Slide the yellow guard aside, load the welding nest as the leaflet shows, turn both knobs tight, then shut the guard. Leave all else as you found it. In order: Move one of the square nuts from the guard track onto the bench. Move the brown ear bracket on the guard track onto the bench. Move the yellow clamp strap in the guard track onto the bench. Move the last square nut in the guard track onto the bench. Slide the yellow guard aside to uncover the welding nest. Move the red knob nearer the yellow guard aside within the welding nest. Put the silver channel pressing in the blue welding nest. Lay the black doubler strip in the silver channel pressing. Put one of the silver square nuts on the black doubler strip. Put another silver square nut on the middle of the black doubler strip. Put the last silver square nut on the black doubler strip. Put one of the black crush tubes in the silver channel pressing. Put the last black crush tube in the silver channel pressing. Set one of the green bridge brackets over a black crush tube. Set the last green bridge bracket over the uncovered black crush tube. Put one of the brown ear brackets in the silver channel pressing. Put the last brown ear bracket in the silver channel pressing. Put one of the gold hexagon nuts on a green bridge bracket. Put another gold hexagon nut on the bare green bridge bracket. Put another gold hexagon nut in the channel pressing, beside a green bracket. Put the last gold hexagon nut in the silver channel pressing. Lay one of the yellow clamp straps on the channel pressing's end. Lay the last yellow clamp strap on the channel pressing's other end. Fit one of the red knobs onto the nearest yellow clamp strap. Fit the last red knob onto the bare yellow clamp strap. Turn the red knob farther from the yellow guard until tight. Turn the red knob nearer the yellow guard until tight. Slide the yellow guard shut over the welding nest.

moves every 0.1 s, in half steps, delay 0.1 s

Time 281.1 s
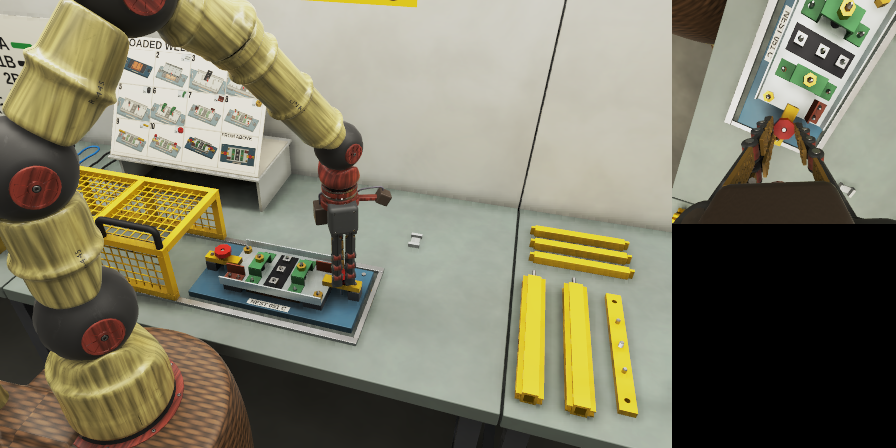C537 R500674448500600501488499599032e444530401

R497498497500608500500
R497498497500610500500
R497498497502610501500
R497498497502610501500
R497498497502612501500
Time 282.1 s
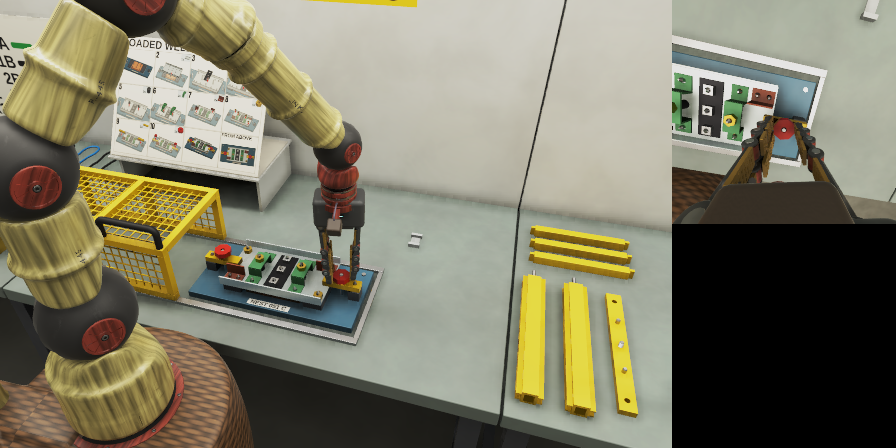C537 R500674448500600500596500473032e444530401

R497498497502610501500
R497498497502610501500
R497498497502610501500
R497498497502610501500
R497498497502612501500
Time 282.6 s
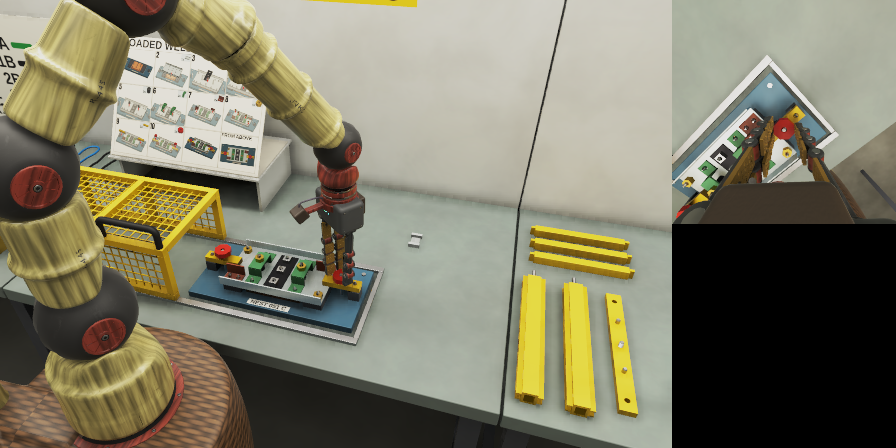C537 R500674448501600500533499406032e444530401

R497498497502612501500
R497498497503610500500
R497498497503600500500
R497498497503584500500
R497498497503572500500
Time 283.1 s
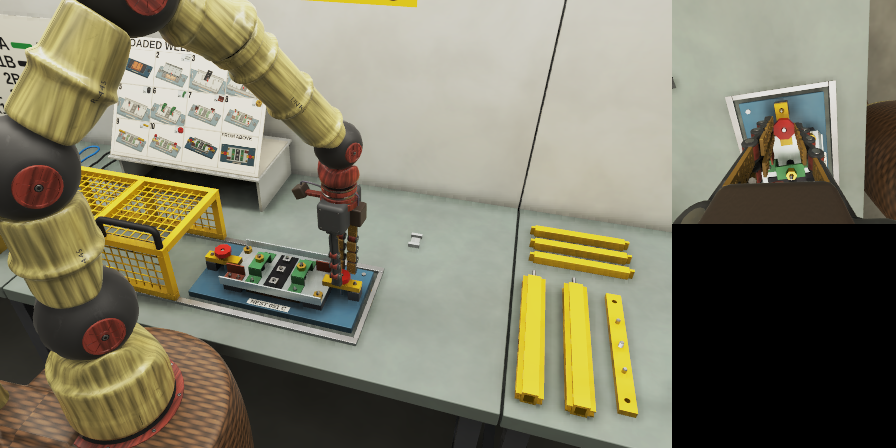C537 R500674448500600499451499413032e444530401

R497498497503566500500
R497498497503566500500
R497498497500566500500
R497498497500568500500
R497498497500568500500
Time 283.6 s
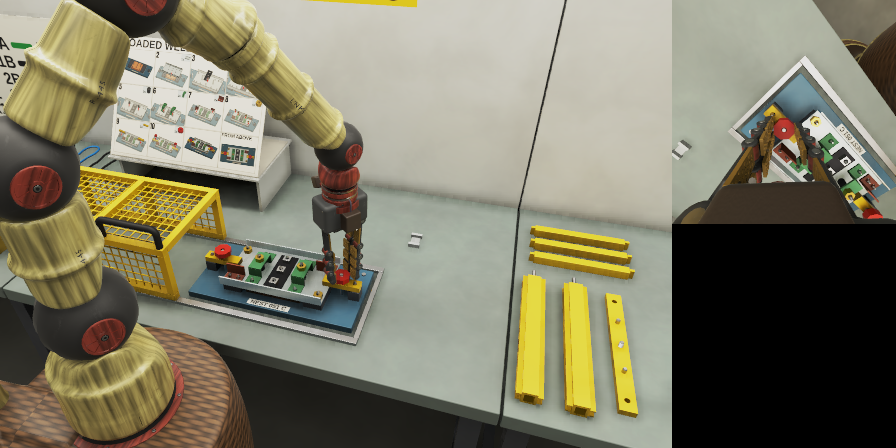C537 R500675448500600500411500454032e444530401

R497498497500568500500
R497498497500570500500
R497498497500558500500
R497498500500534500500
R497496500
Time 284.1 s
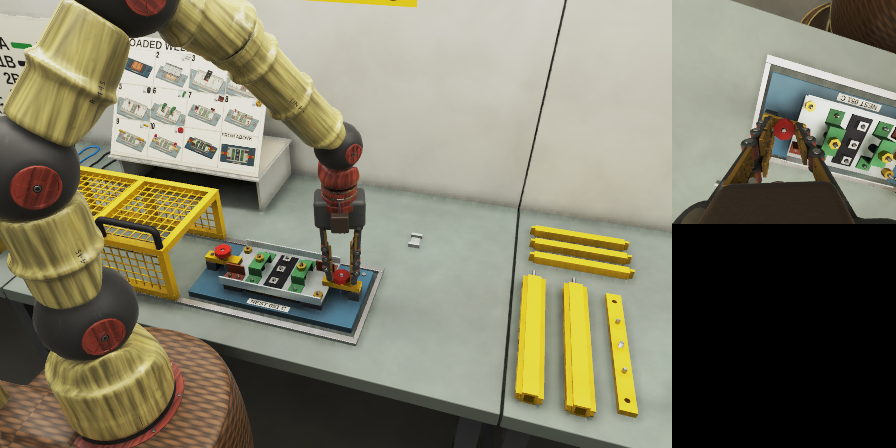C537 R500675448500600500400500505033e444530401

hold
hold
R499496502501502498510
hold
hold
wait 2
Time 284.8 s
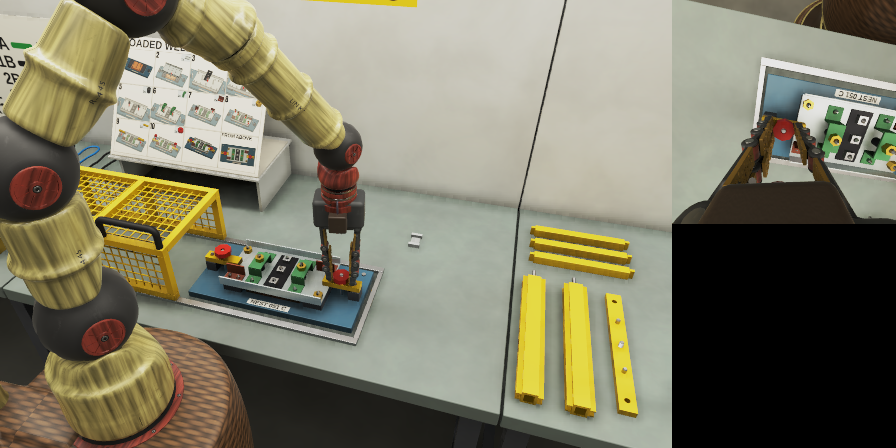C537 R500675448500600500401500510034e444530401

hold
hold
hold
R497484497502498501500
R496458499500494500500
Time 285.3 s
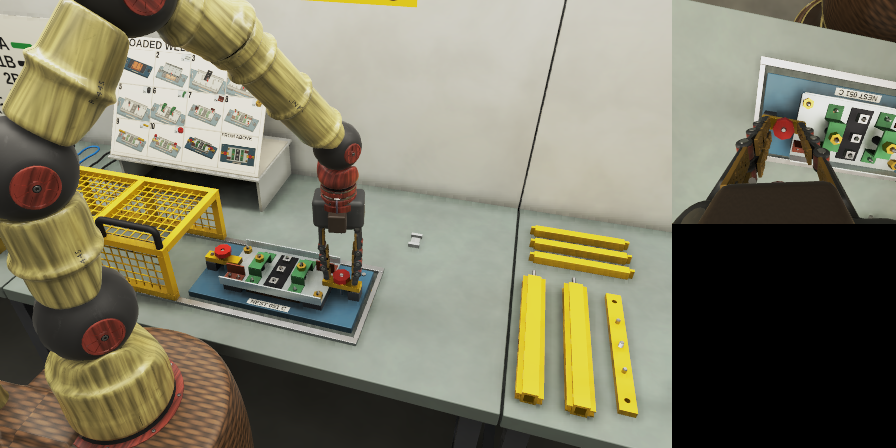C537 R500674448500600500401500510043e444530401

R492444501500478500500
R481452505500456500500
R468472507500430500500
R461484512500406500500
R457490514500392500500
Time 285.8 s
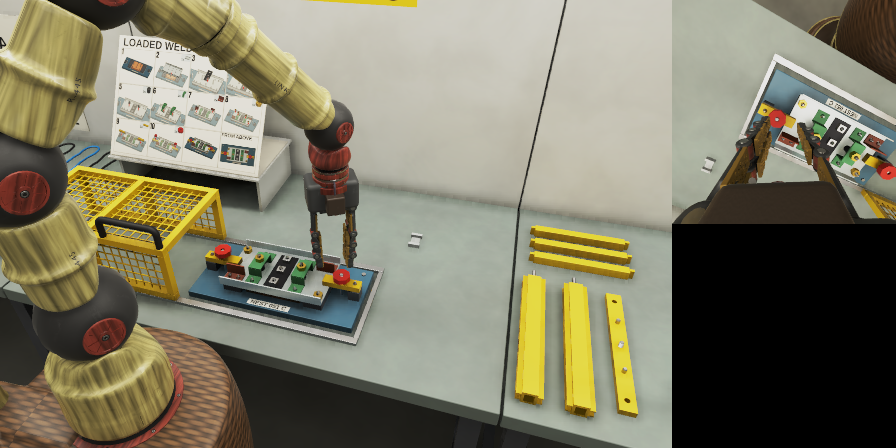C537 R495665449500600500403501474043e438526397

R454492514500388500500
R454492511498386499500
R456490513500386500500
R456492513499386502500
R456492513499388502500
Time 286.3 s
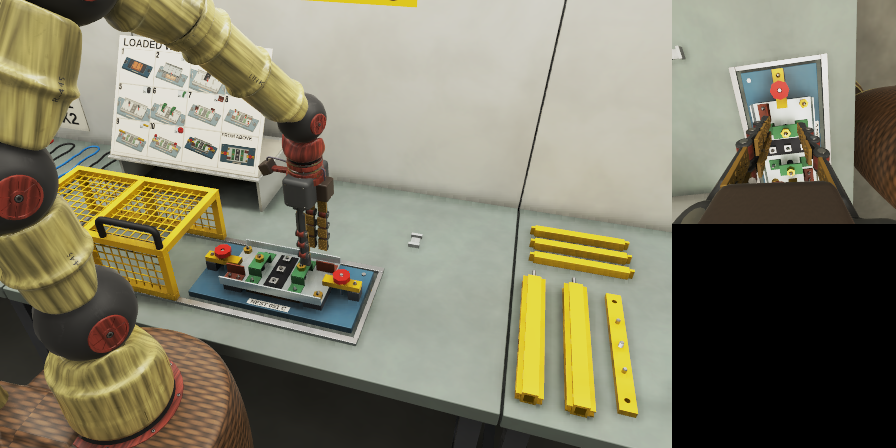C537 R484663453501600500469501405043e432525395

R454494514500386500500
R456494513500386500500
R456496513500388500500
R456498513499388502500
R456498513499386502500
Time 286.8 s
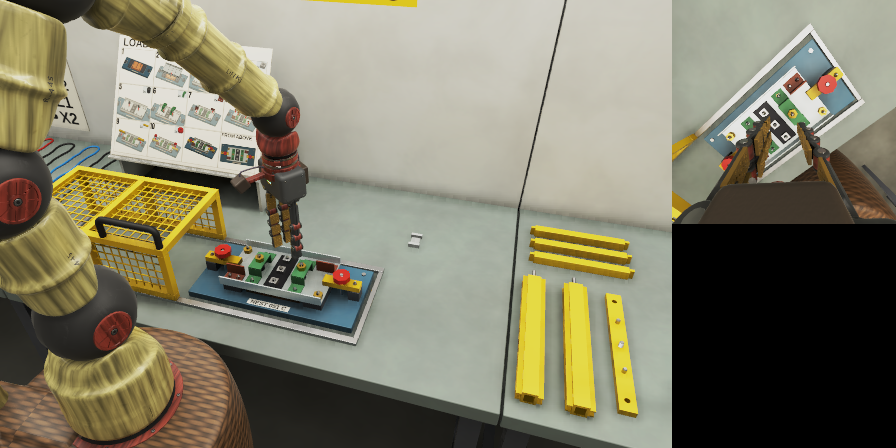C537 R472663457501600500570499429043e427524393

R457498514500386500500
R456496513502386501500
R456496513502388501500
R456496513500388500500
R457498514500386500500
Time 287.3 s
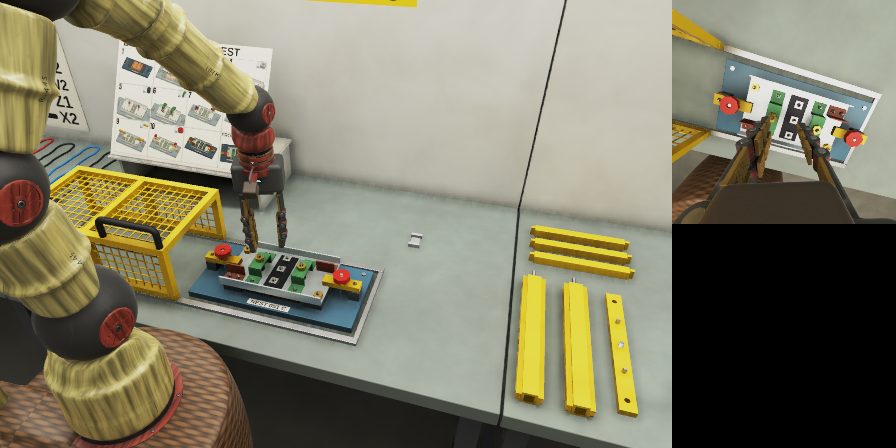C537 R461663461501600500598499520043e423523392

R456498513499386502500
R456498513499386502500
R456498513500388500500
R459500512502388501500
R457502511502386501500
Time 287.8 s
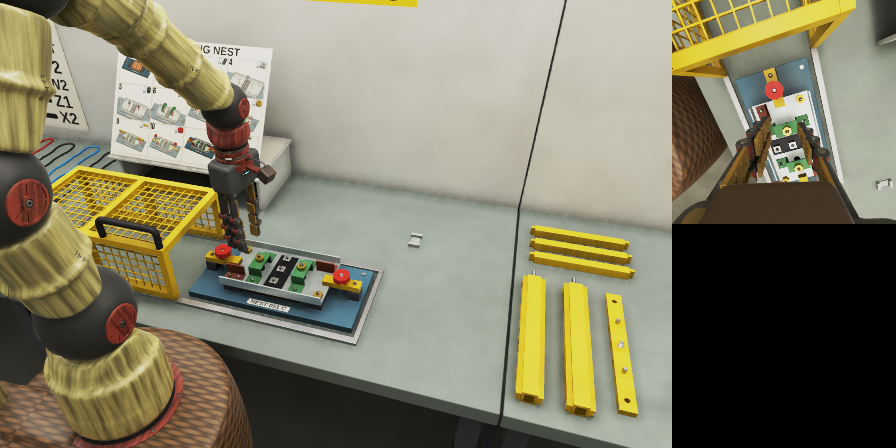C537 R451663464501600500546500589043e421523393

R457504511502386501500
R456504513500388500500
R459504512500390500500
R463510511499402502500
R471520507499422502500
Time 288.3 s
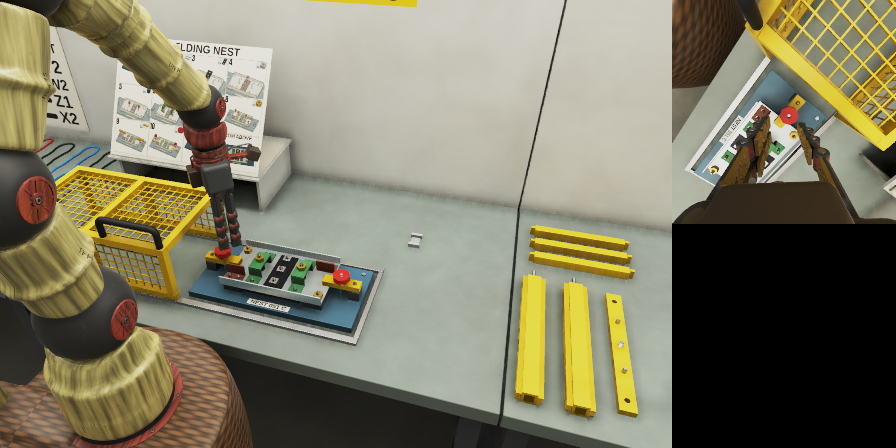C537 R439665468501600500445501584043e419524395

R483522504502450501500
R494512501502478501500
R500500497
hold
hold
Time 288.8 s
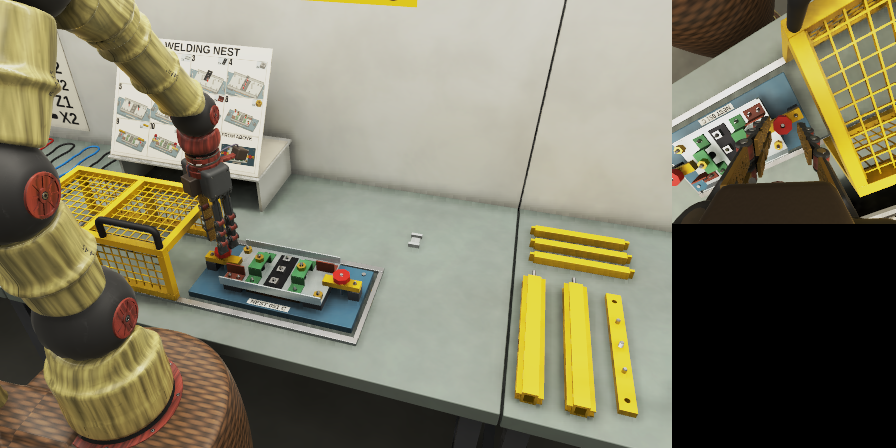C537 R437668469500600500428500569043e419525397

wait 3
R503498497
hold
R503498497
hold
hold
R503510497
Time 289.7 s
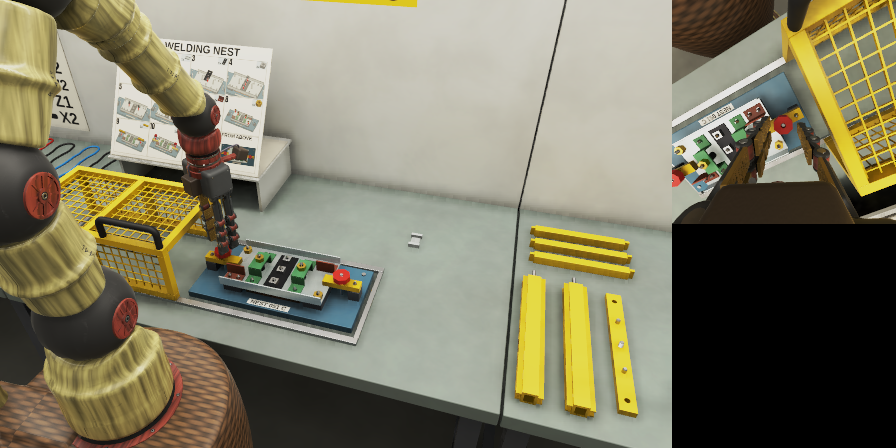C537 R437668469500600500428500570043e420525397

R504522498
R504528498
R503524497500500500460
R501512496502500501460
R501502496502500501460
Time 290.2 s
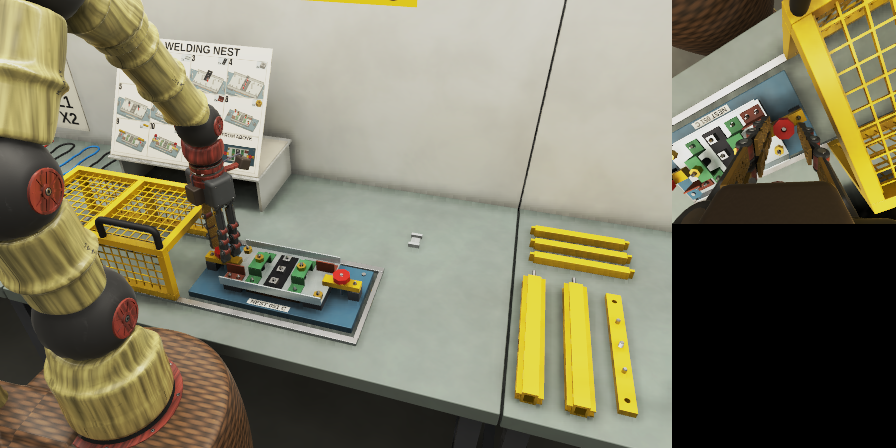C537 R438674469500600499428500570043e421526401

hold
R501498498
R501498498500500500460
hold
hold
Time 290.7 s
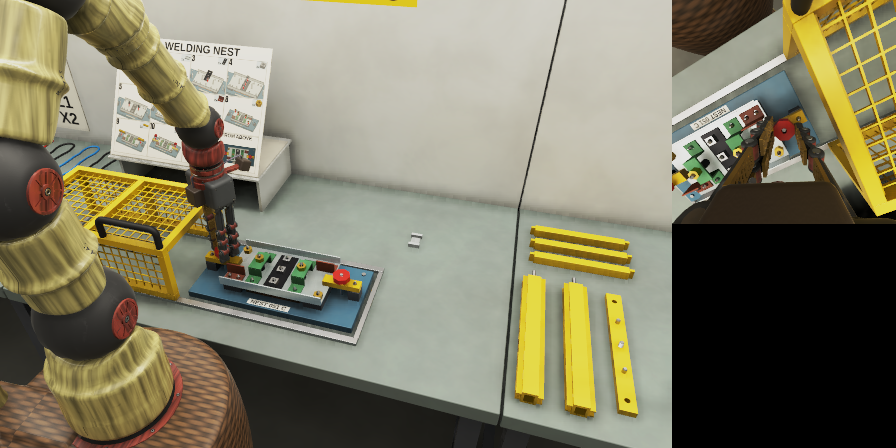C537 R438674469500600500428500570033e421526402

hold
hold
R501498498500506500500
R501498498500546500500
R501498498500590500500
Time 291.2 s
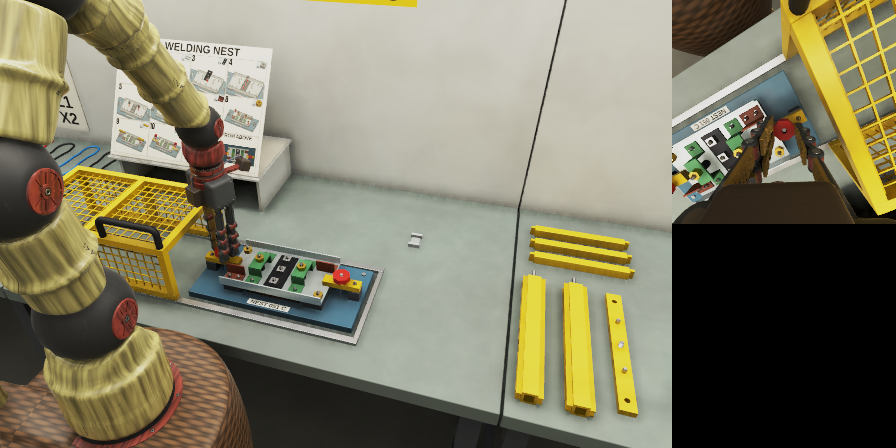C537 R438674469500600500431500572032e421526401

R501498498500616500500
R501498498500620500500
R501498498500622500500
R501498498500622500500
R501498498502620501500
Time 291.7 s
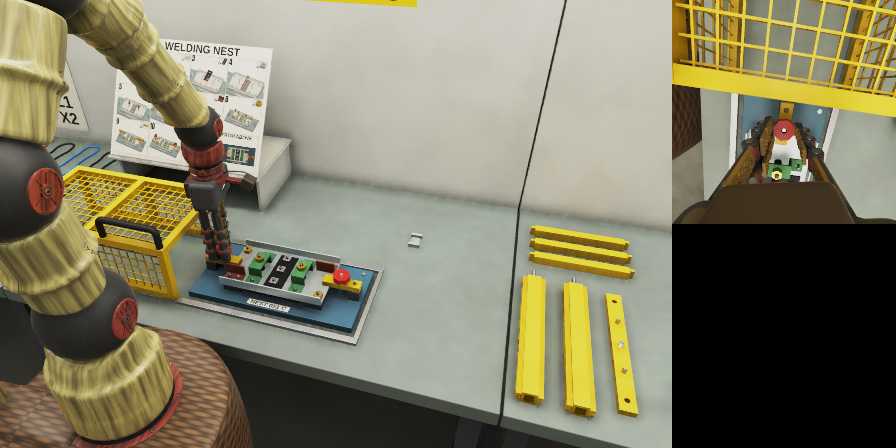C537 R437674469500600500524500597032e421526402

R501498498502620501500
R501498498502622501500
R501498498502622501500
R501498498502620501500
R501498498502620501500
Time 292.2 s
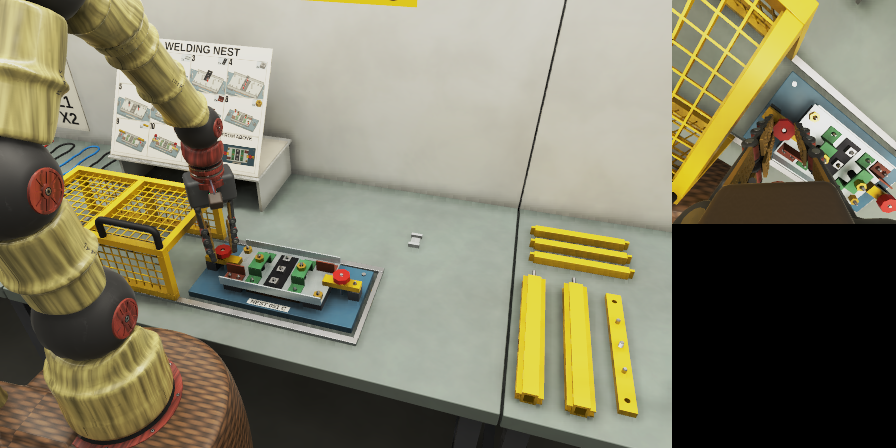C537 R437674469500600500596500527032e421527402

R501498498502622501500
R501498498502622501500
R501498498502622501500
R501498498502620501500
R501498498502620501500
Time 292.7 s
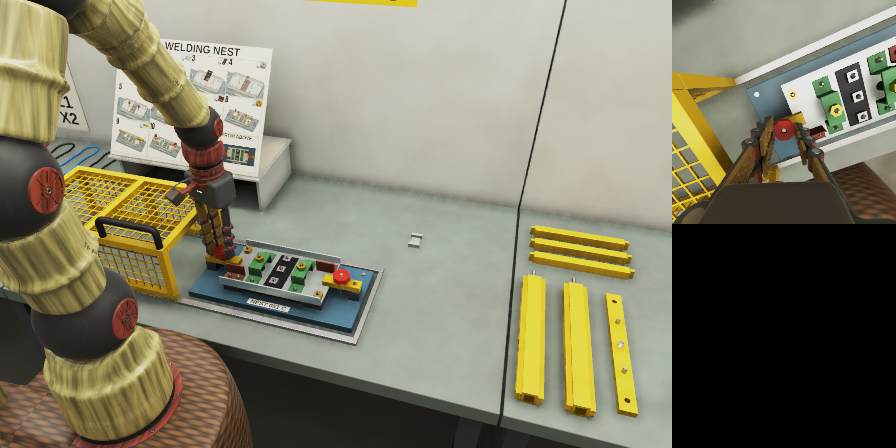C537 R438674469500600499571500429032e421527402

R501498498502622501500
R501498498503622500500
R501498498503620500500
R501498498502620501500
R501498498502622501500
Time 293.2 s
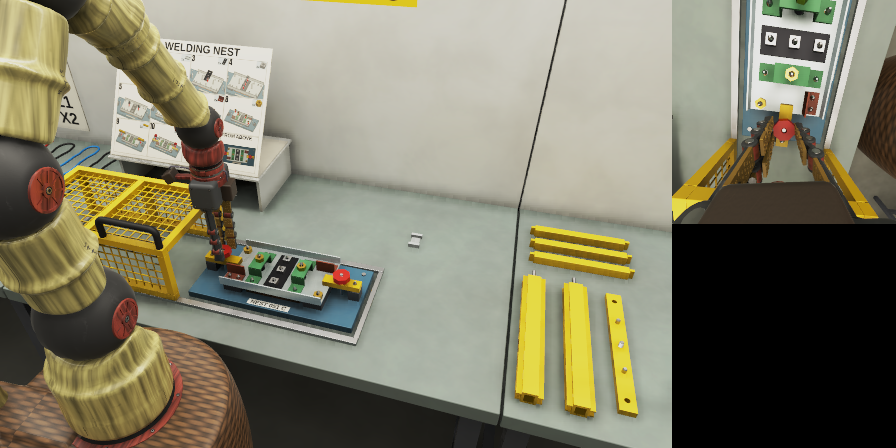C537 R438675469500600499474499403032e421527402

R501498498503622500500
R501498498503620500500
R501498498503620500500
R501498498503614500500
R501498498501574498500
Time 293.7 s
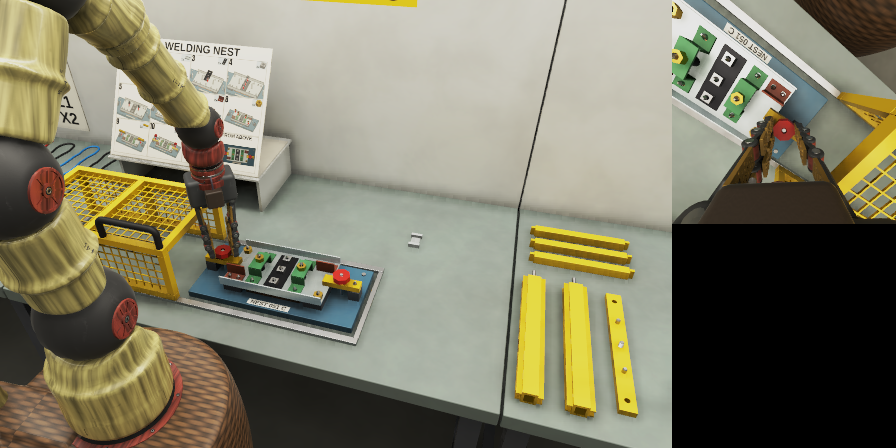C537 R438675469500600500403500475032e421527402

R501498498501530498500
hold
hold
R501498498500500500510
hold
hold
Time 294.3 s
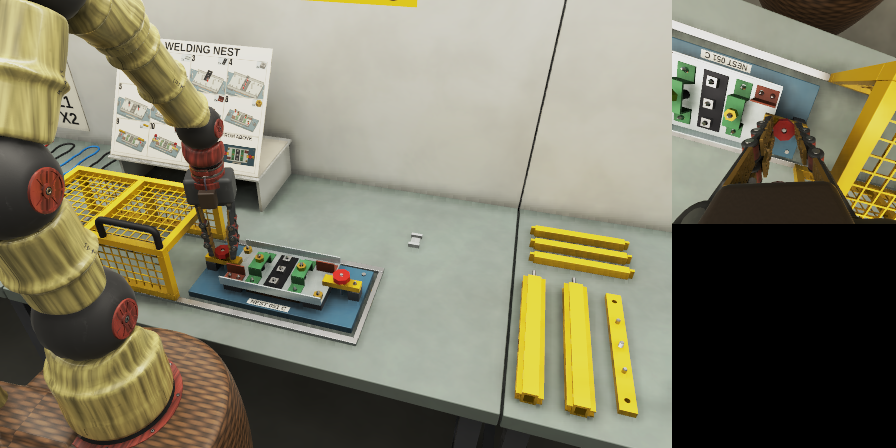C537 R438675469500600500400500498032e421527402

hold
hold
hold
R500496497501492498500
R500488497501454498500
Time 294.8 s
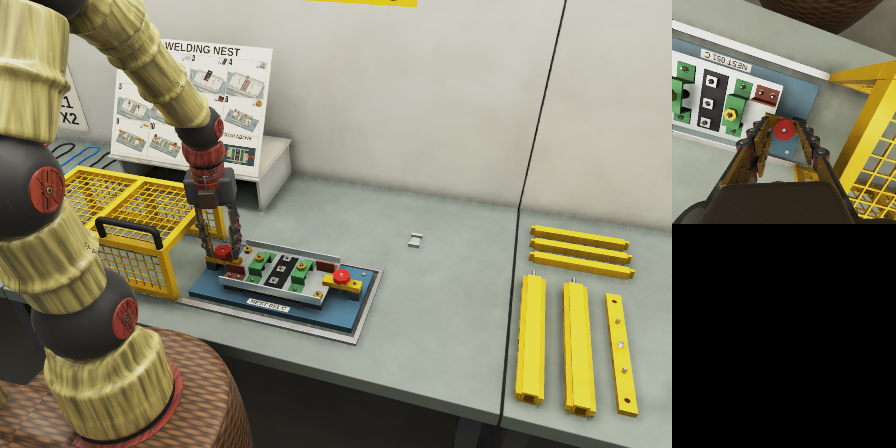C537 R438675469500600500400500498042e421527402

R500482497500410500500
R503484497500384500500
R503492497500380500500
R501498498500380500500
R501498498500380500500
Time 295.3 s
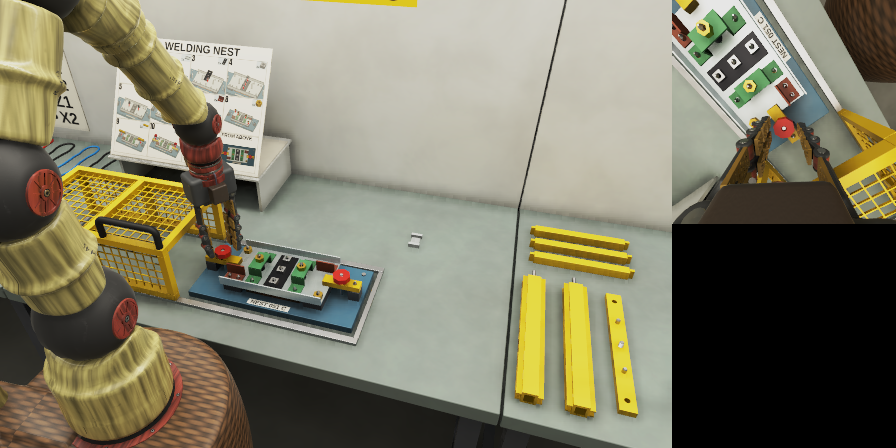C537 R438672469500600500434501425042e420526400

R501498498500378500500
R503496497500378500500
R503496497498378499500
R501496498498380499500
R500498497500380500500
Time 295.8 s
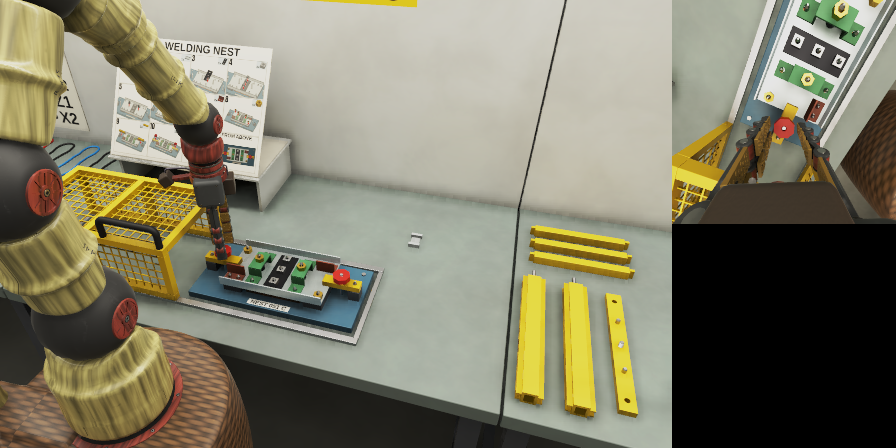C537 R438672469500600500524500403042e420526400

R500498497500380500500
R503498497500380500500
R501496498500378500500
R501496498500378500500
R501496498501380498500
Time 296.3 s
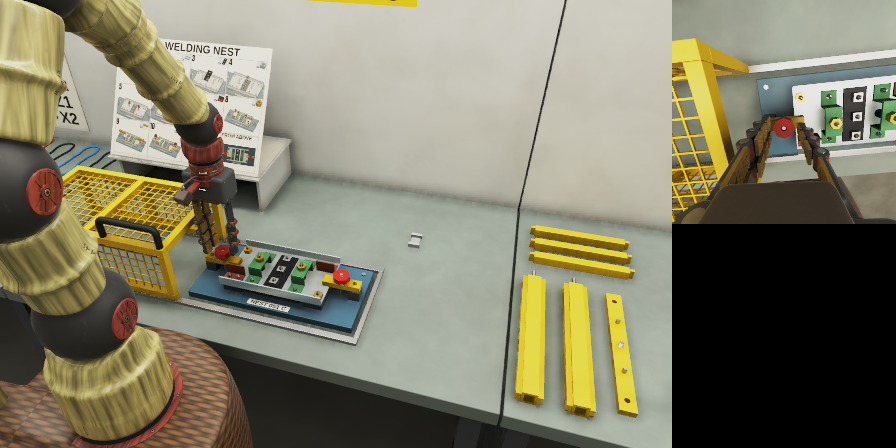C537 R438673469500600500596500472042e421526400

R501498498501380498500
R500498497500380500500
R500498497500378500500
R501496498500378500500
R503496497501380498500
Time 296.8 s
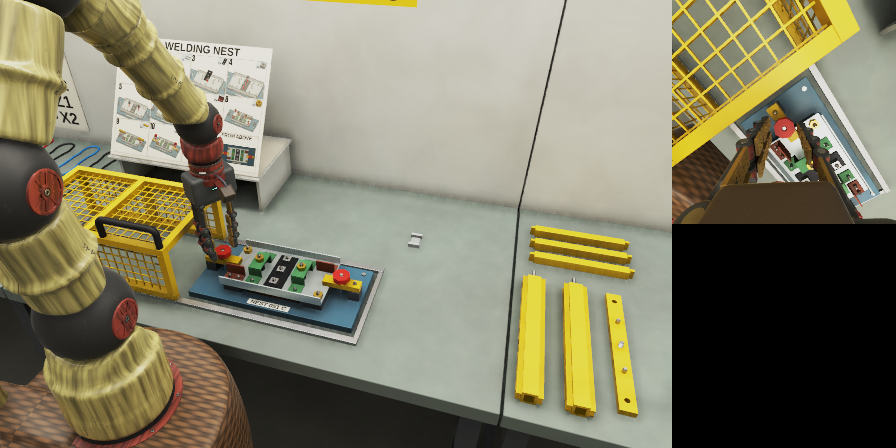C537 R437672469500600500571500570042e420526400

R503498497501380498500
R503502497500380500500
R501504498498378499500
R501506498500378500500
R500506497501386498460
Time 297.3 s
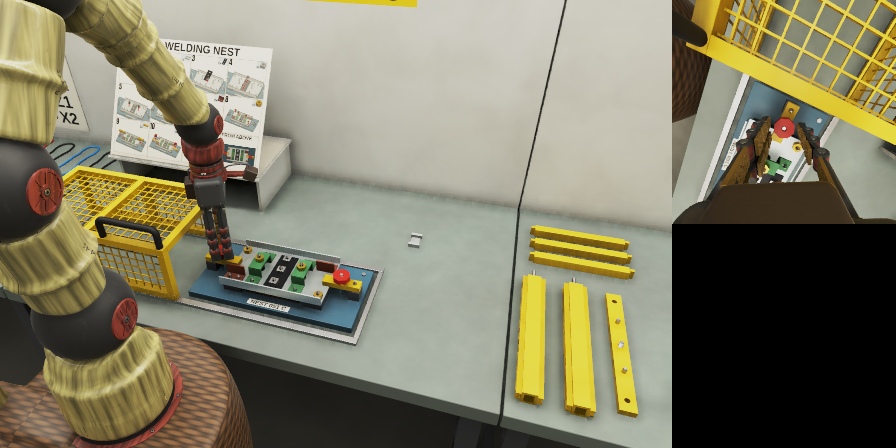C537 R438673469500600500474500597042e421526401

R500504497500428500460
R500498497500470500460
R501496498
hold
R501498498500500500463
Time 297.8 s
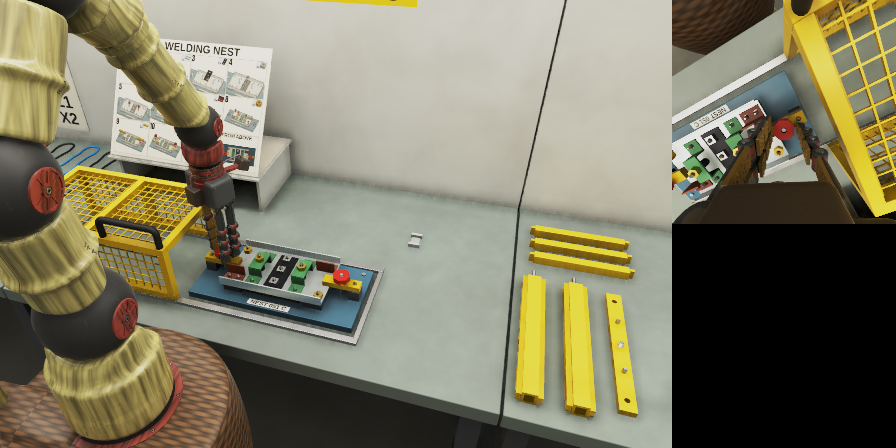C537 R437674469500600500428500569037e421526402

R501498498
hold
hold
hold
R501498498500508500500
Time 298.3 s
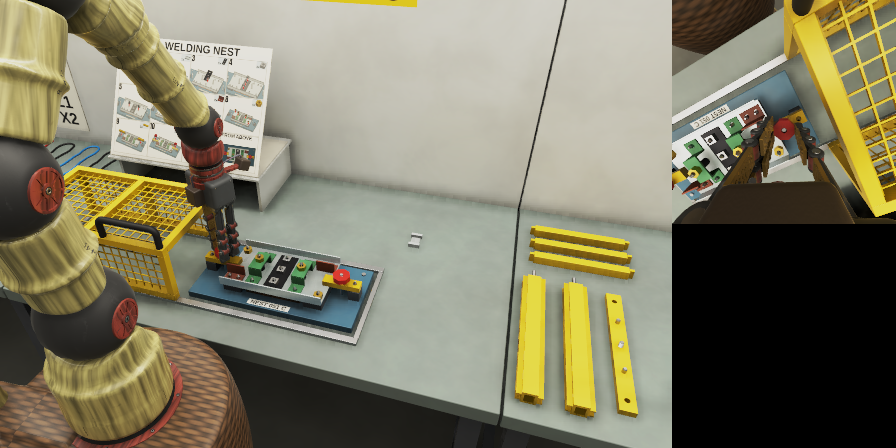C537 R438674469500600500428500569032e421526402

R501498498502548501500
R501498498502592501500
R501498498500616500500
R501498498502620501500
R501498498502620501500
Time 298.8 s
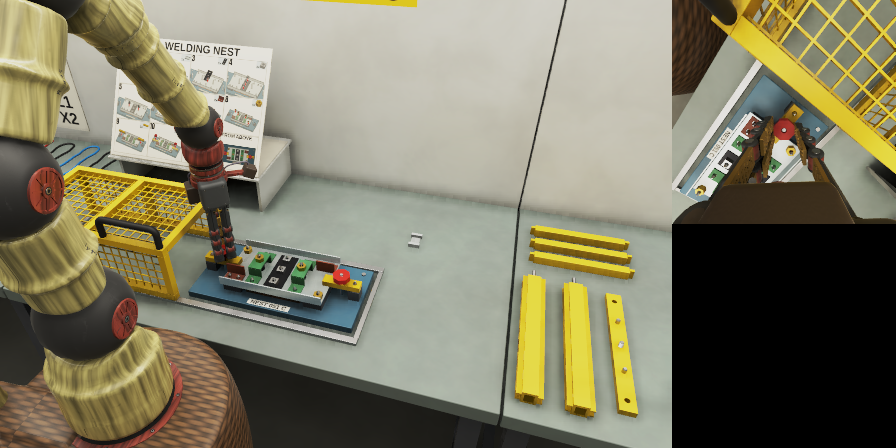C537 R438674469500600500471500596032e421526402

R501498498502622501500
R501498498502622501500
R501498498502622501500
R501498498502622501500
R501498498502622501500
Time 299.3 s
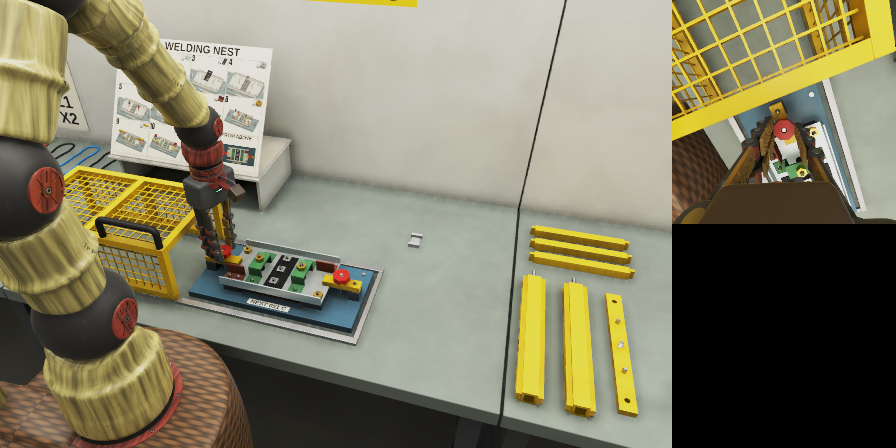C537 R437674469500600500570500572032e421526402

R501498498502620501500
R501498498502620501500
R501498498502622501500
R501498498502622501500
R501498498502622501500
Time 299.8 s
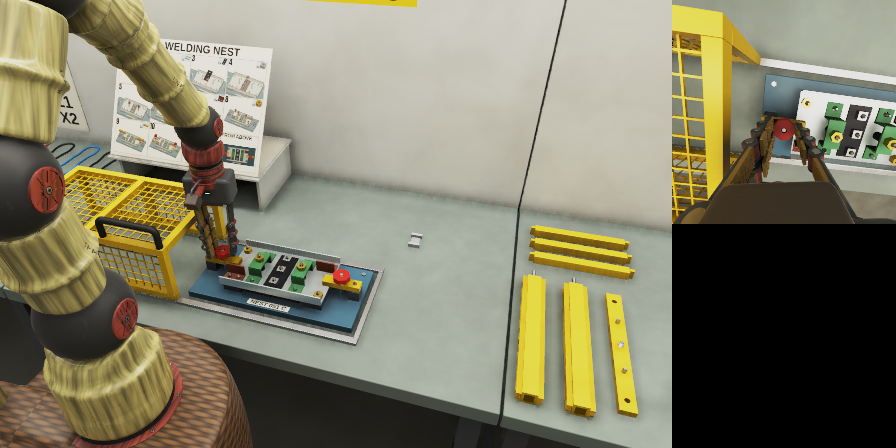C537 R438674469500600500597500475032e421526402

R501498498502622501500
R501498498502622501500
R501498498502620501500
R501498498503620500500
R501498498503622500500
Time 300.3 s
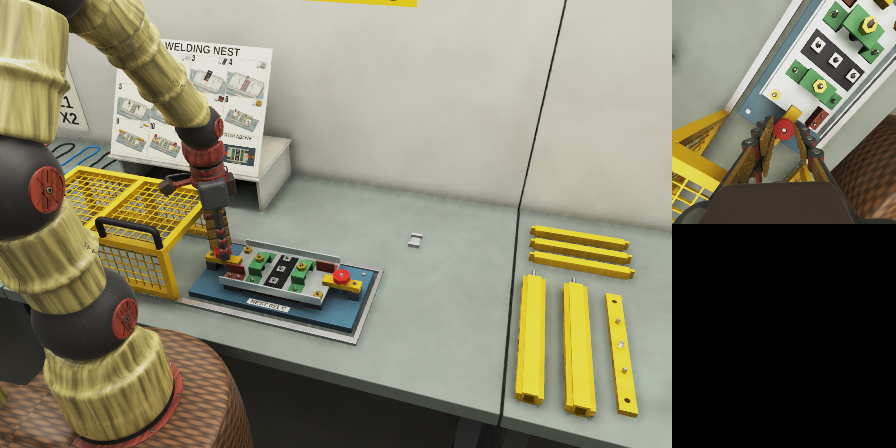C537 R438674469500600500525500403032e421526402

R501498498502622501500
R501498498502622501500
R501498498502620501500
R501498498502622501500
R501498498502622501500e500506497
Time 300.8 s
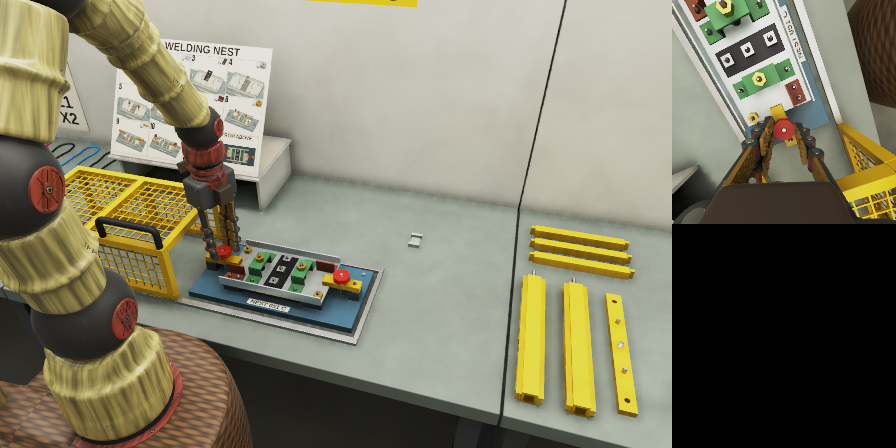C537 R438675469500600500421500438032e421526402

R501498498502614501500
R501498498501574498500
hold
hold
R501498498501500498500
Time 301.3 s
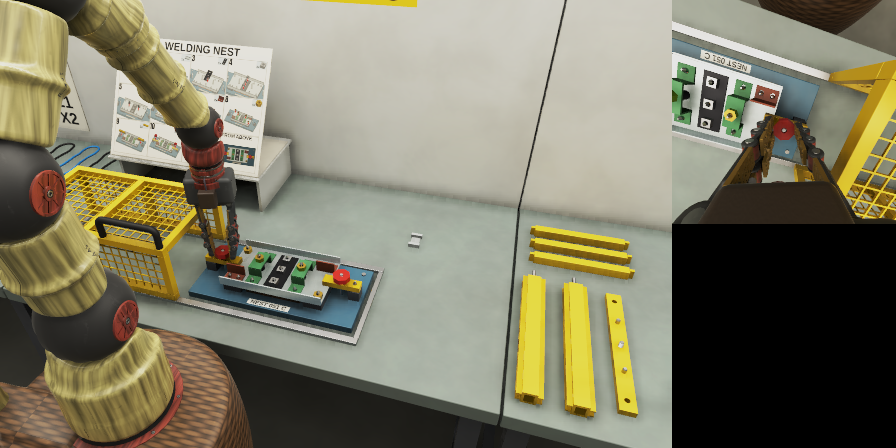C537 R438675469500600500400500499032e421527402

hold
R501498498500500500510
hold
hold
hold
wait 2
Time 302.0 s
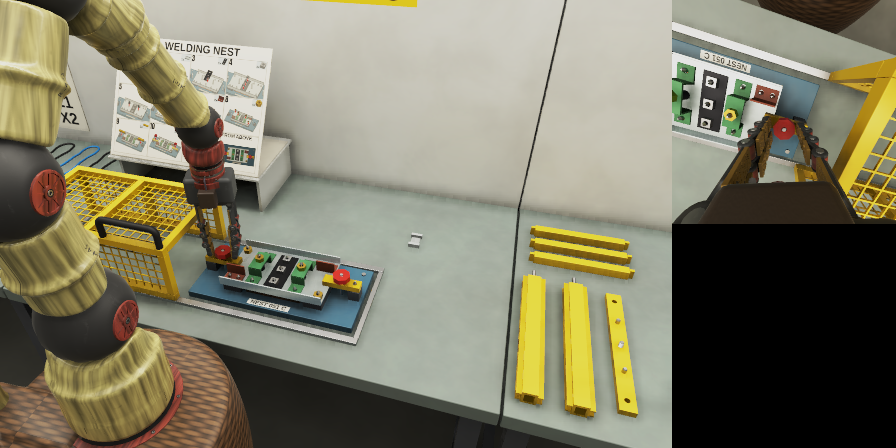C537 R438675469500600500400500499042e421527402

R501492496502474501500
R500486497500430500500
R501484498501394498500
R501488498501382498500
R503494497500380500500
